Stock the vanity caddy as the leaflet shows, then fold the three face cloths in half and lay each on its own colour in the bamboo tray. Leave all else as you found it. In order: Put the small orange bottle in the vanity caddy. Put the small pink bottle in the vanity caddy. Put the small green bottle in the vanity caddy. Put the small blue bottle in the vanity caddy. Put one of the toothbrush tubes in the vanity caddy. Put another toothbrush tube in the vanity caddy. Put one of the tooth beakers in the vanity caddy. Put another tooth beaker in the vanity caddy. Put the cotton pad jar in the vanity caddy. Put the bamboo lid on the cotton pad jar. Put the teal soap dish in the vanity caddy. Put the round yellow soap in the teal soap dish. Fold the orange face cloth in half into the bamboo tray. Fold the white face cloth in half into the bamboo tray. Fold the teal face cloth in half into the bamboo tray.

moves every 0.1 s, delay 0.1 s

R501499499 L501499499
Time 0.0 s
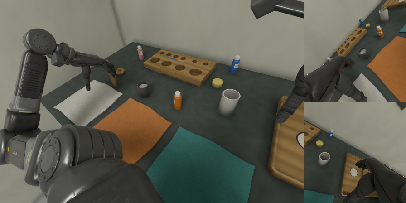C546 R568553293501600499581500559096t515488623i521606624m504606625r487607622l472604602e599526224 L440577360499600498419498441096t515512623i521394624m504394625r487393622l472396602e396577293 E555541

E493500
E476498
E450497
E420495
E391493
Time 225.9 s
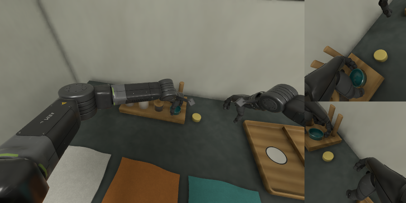C545 R595620352501600500489500599065t515507624i523587626m506587625r490540566l478539559e629562256 L533630371499600499445499416064t515493624i524413626m506413625r490460566l478461559e446570323 E514543

L498470499
L496470493
L492474486e488486502
L489478479e484487501
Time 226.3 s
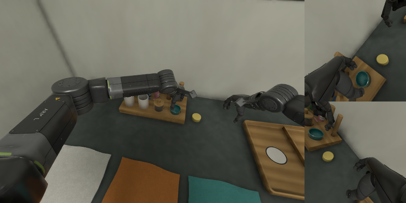C545 R595620352501600500489500599065t515507624i523587626m506587625r490540566l478539559e629562256 L531618369500600499445499416064t515493624i524413626m506413625r490460566l478461559e442565323 E514543

L487482477
L489488480
L492491486
R499499500 L495496492
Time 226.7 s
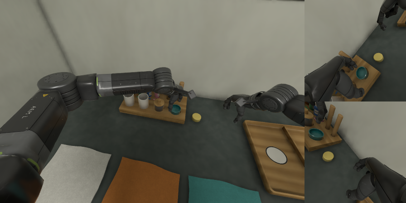C545 R595620352501600500489500599065t515507624i523587626m506587625r490540566l478539559e629562257 L527613361500600499446499416064t515493624i524413626m506413625r490460566l478461559e436562323 E514543

hold
hold
hold
R493499502501502500500 L492498493
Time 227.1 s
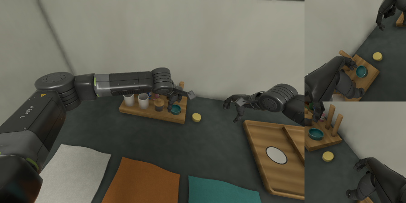C545 R595620352501600500489500599065t515507624i523587626m506587625r490540566l478539559e629562257 L527613360499600499445499416064t515493624i524413626m506413625r490460566l478461559e436562323 E514543

R486500504501504500500 L482497487
R477501507500507500500 L471497480
R473502510500509500500e486501521 L464497476
R470503511500510499500 L461496474
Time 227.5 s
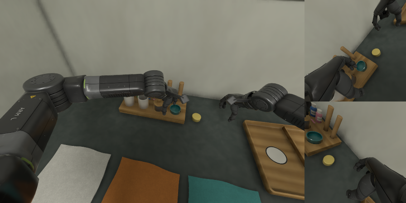C545 R588621355501600500498500600065t515507624i523587626m506587625r490540566l478539559e626563262 L517612353500600499445499416064t515493624i524413626m506413625r490460566l478461559e425562320 E514543

R471504510500510499500 L461496474
R472506508500510500500 L462497473499500500500
R474505509501510500500 L462497472e462494481
R475506509501508500500 L462497472
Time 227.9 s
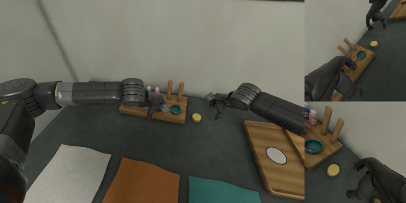C545 R577624359501600500512499599065t515507624i523587626m506587625r490540566l478539559e619566270 L502611342500600499446499416064t515493624i524413626m506413625r490460566l478461559e409561313 E514543

R475507509500506500500 L462496472
R475509508500506500500 L462496472
R476509508500505500500 L464496474
R481508506500504500500 L472497479499500500500
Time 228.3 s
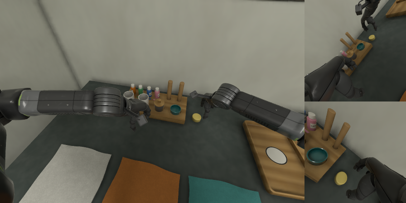C545 R567628363501600500521500598065t515507624i523587626m506587625r490540566l478539559e611569278 L486610331500600499445499416064t515493624i524413626m506413625r490460566l478461559e394559302 E514543

R488505505500503500500 L481498485
R495503502 L490498492
hold
R501499499 L501499499
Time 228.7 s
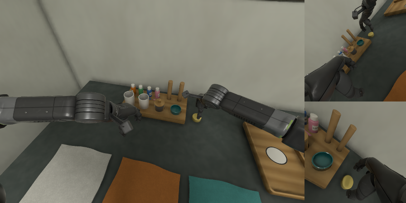C545 R563629364501600500523500597065t515507624i523587626m506587625r490540566l478539559e607571280 L481610328500600498446498416064t515493624i524413626m506413625r490460566l478461559e389558296 E514543

hold
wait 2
R501498498
R502498498
Re501496501 L502499499
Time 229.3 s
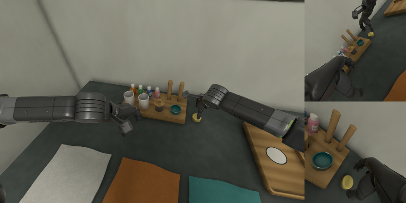C545 R563629364501600500523500597065t515507624i523587626m506587625r490540566l478539559e607571280 L481610328500600498446498416064t515493624i524413626m506413625r490460566l478461559e389558297 E514543

hold
hold
hold
R500503499
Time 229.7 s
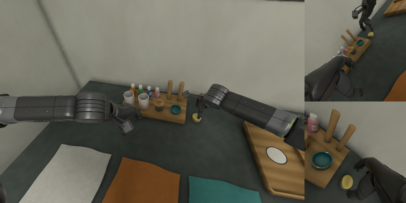C545 R564629364501600500523500597065t515507624i523587626m506587625r490540566l478539559e608570280 L481609328500600498446498416064t515493624i524413626m506413625r490460566l478461559e389558297 E514543

R500507498
R500512498
R501514498
R501516498
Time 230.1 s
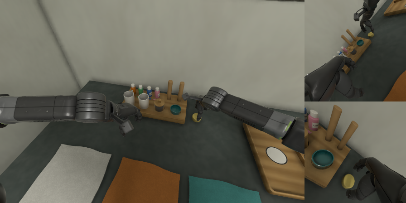C545 R563634364501600500523500597065t515507624i523587626m506587625r490540566l478539559e607572280 L481609328500600498446498416064t515493624i524413626m506413625r490460566l478461559e389558297 E514543

R501515499
R500512499
R500508499
R500503499
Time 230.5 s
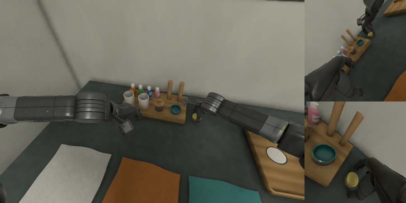C545 R564639364501600500523500597065t515507624i523587626m506587625r490540566l478539559e606575279 L481610328500600498446498416064t515493624i524413626m506413625r490460566l478461559e389558297 E514543

hold
hold
Rt500503500i500498500m500497500
Rt500505500i500496500m500495500
Rt500505500m500495500
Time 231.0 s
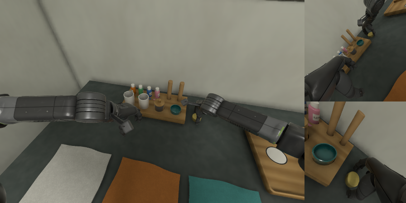C545 R563639364501600500523500597061t515509624i523586626m506585625r490540566l478539559e606575279 L481610328500600498446498416064t515493624i524413626m506413625r490460566l478461559e389558297 E514543

Rt500505500i500496500m500495500
Rt500504500i500496500m500495500
Rt500504500i500495500m500495500
Rt500504500i500495500m500495500
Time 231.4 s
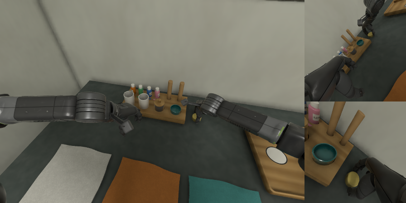C545 R563639364501600500523500597050t515514624i523580626m506578626r490540566l478539559e606575279 L481610328500600498446498416064t515493624i524413626m506413625r490460566l478461559e389558297 E514543

Rt500504500i500495500m500495500
Rt500504500i500495500m500495500
Rt500504500i500495500m500495500
Rt500504500i500494500m500494500
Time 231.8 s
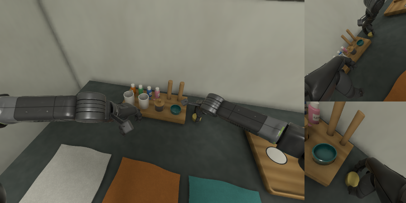C545 R563639364501600500523500597041t515518624i523574626m506573626r490540566l478539559e606575279 L481610328500600498446498416064t515493624i524413626m506413625r490460566l478461559e389558297 E514543

Rt500499500i500494500m500499500
Rt500504500i500498500m500498499
Rt500511498i500497499m500496498r500500498l501500498
Rt501517497i499495498m500493497r500500497
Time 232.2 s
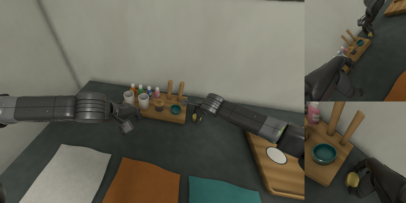C545 R563639364501600500523500597039t515517625i524572626m506572625r490540565l479539559e606575279 L481610328500600498446498416064t515493624i524413626m506413625r490460566l478461559e389558297 E514543

Rl501501497
Rt501516497i499492498m500492498r500500497
Rr500500497l501500498
Rl500500498
Rr500500497l500500498
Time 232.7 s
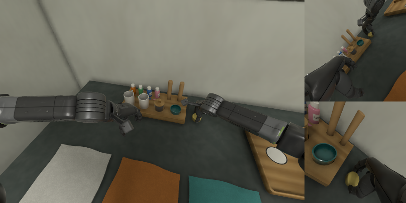C545 R563639364501600500523500597038t515519624i524572625m507572625r490540561l479540555e606575279 L481610328500600498446498416064t515493624i524413626m506413625r490460566l478461559e389558297 E514543

hold
R500498499r500501497l500501498
R500492499
R500485499
R501477499r500501498l500501498
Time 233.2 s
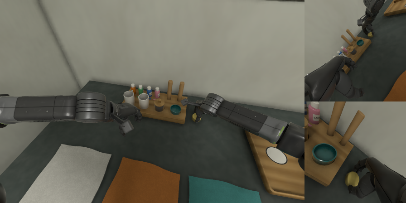C545 R563638364501600500523500597038t515519624i524572625m507572625r490541558l479541553e606574279 L481610328500600498446498416064t515493624i524413626m506413625r490460566l478461559e389558297 E514543

R499473499e503485503
R494472500
R487475502r499501499
R481480504
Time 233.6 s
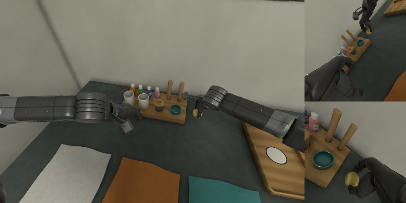C545 R562628364501600500523500597038t515519624i524572625m507572625r490542556l478542551e606569281 L481610328500600498446498416064t515493624i524413626m506413625r490460566l478461559e389558297 E514543

R478485506499500499500
R476492507
R473495508
R473497508
